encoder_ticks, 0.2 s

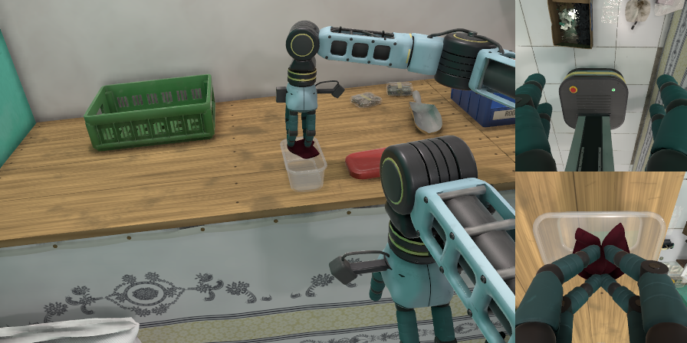R joints 92 79 -82 66 88 -94 -103, 457 -598 98, 8 0 -100, 0 100 0, 0, tips 19 -7 131, 19 9 132, -19 4 132, -19 -5 131. L joints 95 9 -83 92 -85 98 -7, 409 -45 120, 0 0 -100, 0 -100 0, 112, tips 19 66 131, 19 -66 131, -19 -66 131, -19 66 131. Torso joints 402. Camera 571 305 581, -1 -85 -52, -99 7 -9
3093,2945,1110,2795,3044,980,872,0,19,-7,131,19,9,132,-19,4,132,-19,-5,131,3128,2150,1109,3090,1082,3164,1972,112,19,66,131,19,-66,131,-19,-66,131,-19,66,131,402

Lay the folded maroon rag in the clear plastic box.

3041,2954,1094,2805,3063,1045,874,0,18,21,112,19,-32,99,-19,-36,97,-19,33,101,3128,2150,1109,3090,1082,3164,1972,112,19,66,131,19,-66,131,-19,-66,131,-19,66,131,402
